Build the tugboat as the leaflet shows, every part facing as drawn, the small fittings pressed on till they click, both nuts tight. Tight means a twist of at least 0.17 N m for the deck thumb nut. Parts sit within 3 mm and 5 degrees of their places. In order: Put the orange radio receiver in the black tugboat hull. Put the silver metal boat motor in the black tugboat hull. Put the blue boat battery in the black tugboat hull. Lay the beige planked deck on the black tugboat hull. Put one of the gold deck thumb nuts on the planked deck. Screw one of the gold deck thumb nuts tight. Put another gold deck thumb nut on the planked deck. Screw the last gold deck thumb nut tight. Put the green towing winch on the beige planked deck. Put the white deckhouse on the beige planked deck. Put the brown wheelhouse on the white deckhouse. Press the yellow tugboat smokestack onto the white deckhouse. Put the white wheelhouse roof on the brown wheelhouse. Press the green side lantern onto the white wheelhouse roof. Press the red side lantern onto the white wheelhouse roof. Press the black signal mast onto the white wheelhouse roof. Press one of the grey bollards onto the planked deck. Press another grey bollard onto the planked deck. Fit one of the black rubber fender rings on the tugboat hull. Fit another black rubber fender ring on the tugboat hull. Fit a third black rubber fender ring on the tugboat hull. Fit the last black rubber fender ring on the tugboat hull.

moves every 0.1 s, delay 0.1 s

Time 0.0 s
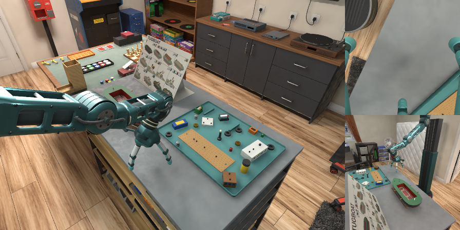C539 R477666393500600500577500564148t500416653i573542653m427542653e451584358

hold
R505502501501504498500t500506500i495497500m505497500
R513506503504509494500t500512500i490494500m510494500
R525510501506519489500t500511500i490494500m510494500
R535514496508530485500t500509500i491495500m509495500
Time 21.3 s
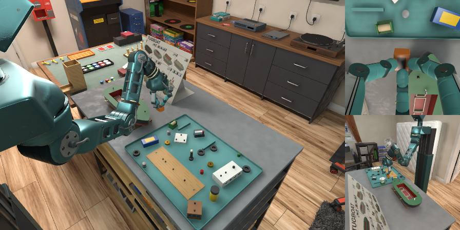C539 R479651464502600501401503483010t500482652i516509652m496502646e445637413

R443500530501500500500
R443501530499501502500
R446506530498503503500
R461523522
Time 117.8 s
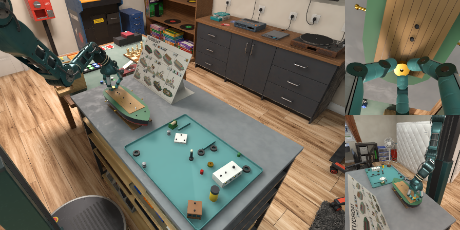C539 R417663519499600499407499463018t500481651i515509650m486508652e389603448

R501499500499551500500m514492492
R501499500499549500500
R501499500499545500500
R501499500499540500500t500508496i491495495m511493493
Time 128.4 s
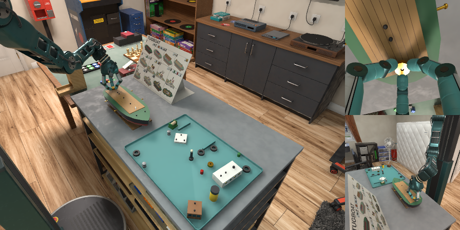C539 R417663519500600500402500522018t500482651i515508650m485508651e389596458

R501500499500518501500
R501500499500518500500
R501499499499518500500
R501499499499518500500
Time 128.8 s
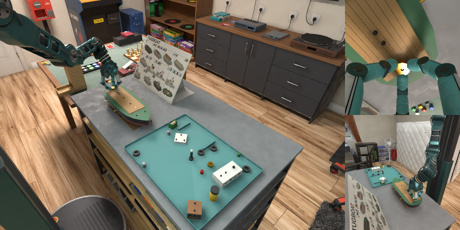C539 R417663519500600500411500546018t500483651i515508650m485508651e390591463

R501500500500519501500
R501500499500517501500
R500499499500510500500
hold
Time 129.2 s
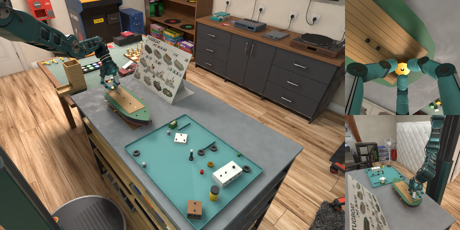C539 R417663519500600500425500566018t500483651i515509651m485508651e392583470

hold
R500499499499498501500t500511495i485491492m515491492
R500499499499494501500t500503499i496498499m504498499
R500499499500480500500t500499500i501500500m499500500
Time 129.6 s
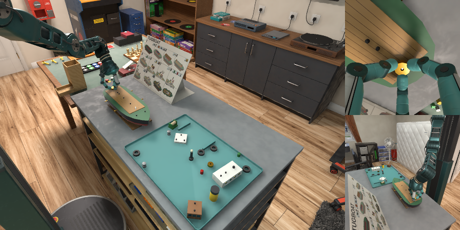C539 R417662519499600499423500563019t500482651i515509651m485509651e392583469

R500500499500464500500
R500500499500454500500
R500500499500451500500
R500500500501450501500
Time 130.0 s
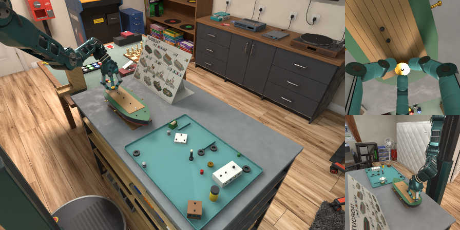C539 R417662519500600499400500510022t500480651i517510651m483510651e389597457

R500501499500449501500
R500501499501449500500i498499499m502499499
R500500499501449500500
R500500500501450501500m502499499
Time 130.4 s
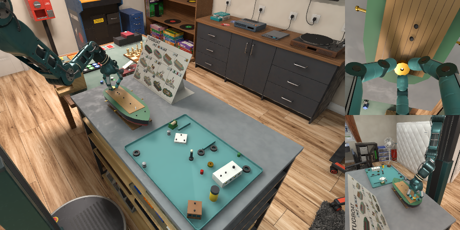C539 R417662519500600499414499448022t500480651i516509651m484509651e389604447

R500500500500451501500t500502499
R501501500501466500500m502499499
R501500500501485500500t500502499i498499499m502499499
Rt500502499
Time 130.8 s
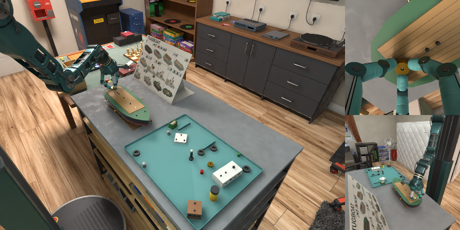C539 R417662519500600499456499410021t500481651i516510651m484509651e391607440

hold
Rt500499501i500500501m500500501
R500501500500501500500t500504499i493496497m506496497
R500501500500502500500t500509496i487492493m513492493
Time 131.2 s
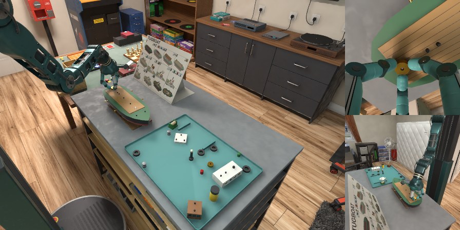C539 R417662519500600499457499410022t500480651i517510651m484509651e391607440

Rt500512495i484491491m516491491
R500500500500501500500t500511495
R500500500500506500500t500512494i484491491m515491491
R500501501500513500500
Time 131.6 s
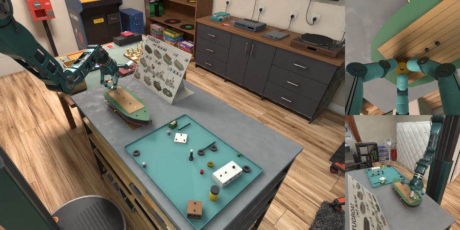C539 R417662519500600499454499411017t500482651i515508650m486508650e391607440

R500501501500517500500t500511495i486492493m514492493
R501501500500519500500t500513494i484490491m516491491
R501501501500519500500t500515493i482489489m518489489
R501501501499518500500t500517491i480488486m521488486
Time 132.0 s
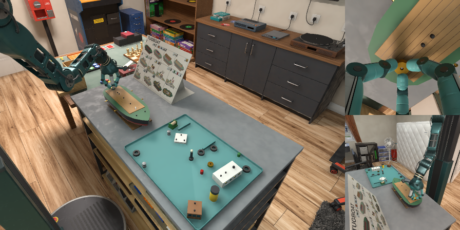C539 R417662519499600500434499425017t500482651i514508650m486508650e390607441

R501501501499515500500t500513493i484490490m516490490
R501503500499510499500t500506497i489493494m511494494
R501504500500507499500i488493493m512493493
R501504500500506500500t500505497i487492492m513492492
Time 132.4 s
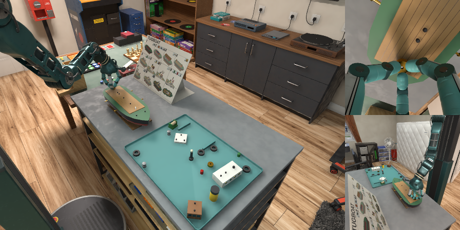C539 R417661519500600499422500438011t500488648i513507649m488507649e389605444

R501504500499507500500
R501504500499507500500t500507497i485491491m515491491
R501503500499506500500t500508496i484491490m516491490
R501504500500506500500t500509495i483490489m517490489
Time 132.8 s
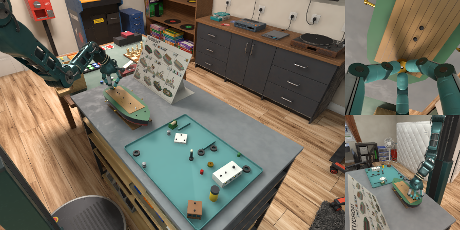C539 R417661519500600500416500445011t500487648i513507649m488507649e389605445

R501504500500507500500
R501504500499507500500t500510494i481489487m519489487
R501504500499506500500
R501504500499506500500
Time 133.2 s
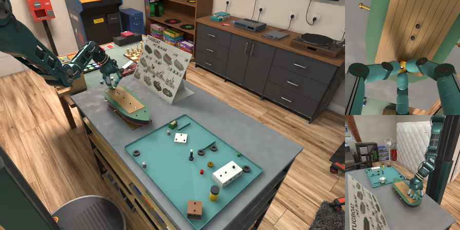C539 R417661519500600500412500453011t500487648i513507649m488507649e389604446

R501504500499511500500
R501504500499515500500
R501504500500514500500
R501504500500510500500
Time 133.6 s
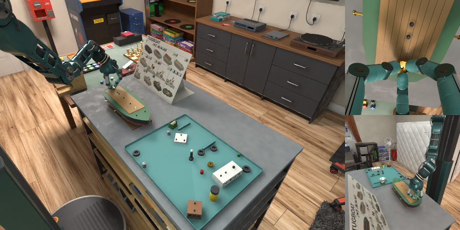C539 R417661519500600499406500467011t500487648i513507649m488507649e388603448

R501503500499508500500
R501503500499507500500
R501504500499507500500
R501504500500507500500
